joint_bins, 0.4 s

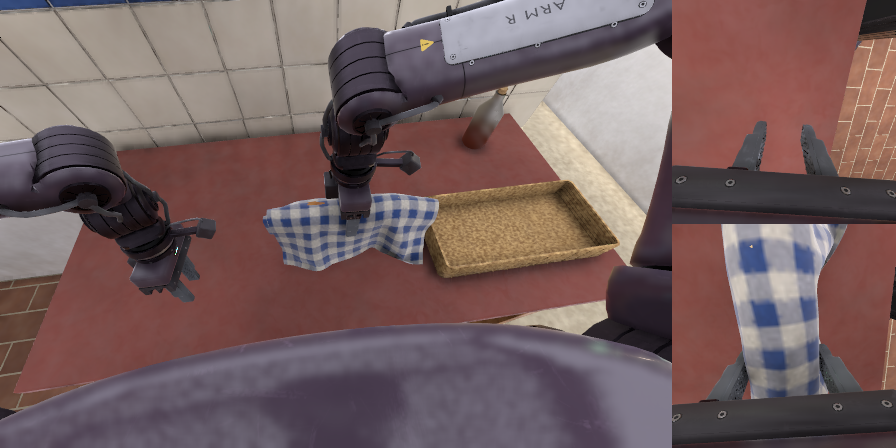R joints 121 25 -114 118 -68 19 92, 398 -68 164, 1 0 -100, -100 3 -1, 67. L joints 123 60 -132 131 -75 14 65, 313 255 101, -20 0 -98, -98 -2 20, 36. Torso joints 740. Base. Camera 123 -6 595, 51 -7 -86, -13 -99 0

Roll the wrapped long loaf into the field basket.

144 183 102 141 122 121 77 151 129 129 128 128 127 128 128 84 127 128 128 128
